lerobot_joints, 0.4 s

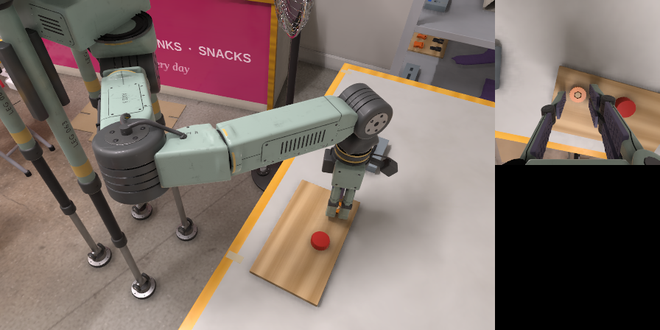R joints 51 102 -90 104 -78 86 38, 724 21 40, 2 1 -100, 27 -96 0, 40. Torso joints 558. Base. Camera 782 -467 664, -33 58 -74, 87 49 -1
{"j1.pos": 50.5, "j2.pos": 102.5, "j3.pos": -89.6, "j4.pos": 104.0, "j5.pos": -78.3, "j6.pos": 86.4, "j7.pos": 37.6, "grip.pos": 33, "t1.pos": 558.2, "forward.pos": 0.0, "left.pos": 0.0, "turn_left.pos": 0.0}

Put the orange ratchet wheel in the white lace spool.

{"j1.pos": 49.8, "j2.pos": 102.1, "j3.pos": -90.4, "j4.pos": 103.1, "j5.pos": -78.4, "j6.pos": 86.6, "j7.pos": 37.6, "grip.pos": 33, "t1.pos": 558.2, "forward.pos": 0.0, "left.pos": 0.0, "turn_left.pos": 0.0}
